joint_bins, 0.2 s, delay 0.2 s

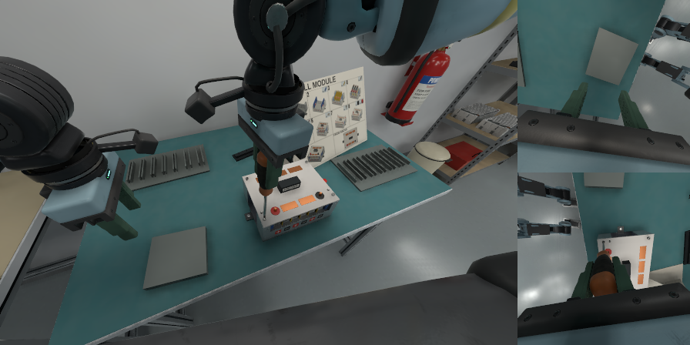R joints 162 21 -114 112 -49 72 145, 385 -55 254, 0 3 -100, 94 34 1, 29. L joints 123 50 -79 128 105 -100 2, 372 195 193, -1 0 -100, -98 -21 1, 52. Torso joints 420. Base. Head -9 47. Camera 186 -12 478, 67 -10 -73, -15 -99 0

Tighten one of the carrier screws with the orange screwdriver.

112 132 145 126 119 142 47 0 128 128 128 128 128 128 128 121 128 128 128 128 128 128
